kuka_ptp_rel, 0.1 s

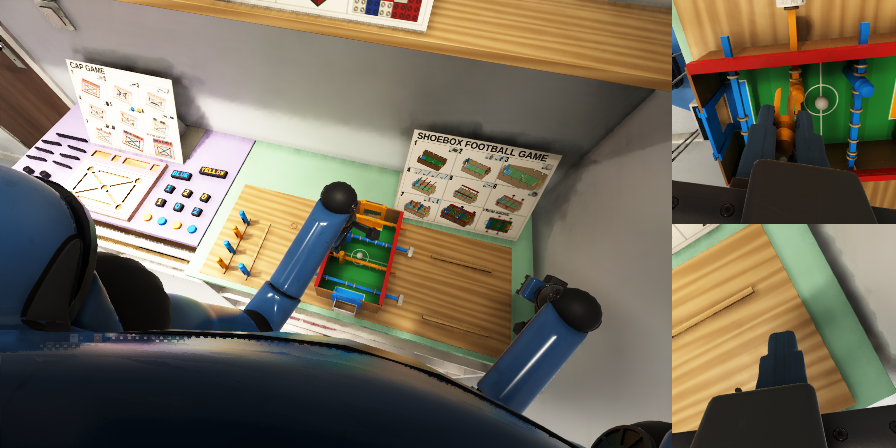R joints 28 -11 121 5 -80 -10, 429 -383 196, 47 -16 -87, -31 -95 1, 0. L joints -18 2 109 -1 -112 90, 422 110 177, 0 1 -100, 96 -29 -1, 17. Torso joints 816. Base. Camera 93 18 923, 46 13 -88, 28 -96 0

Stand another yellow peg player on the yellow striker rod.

R: PTP_REL {A1 -0.02, A2 -0.04, A3 0.06, A4 -0.02, A5 0.00, A6 0.02}
R: GRIP(0.1)
L: PTP_REL {A1 -2.34, A2 1.16, A3 -2.79, A4 0.06, A5 1.60, A6 7.40}
L: GRIP(0.0)
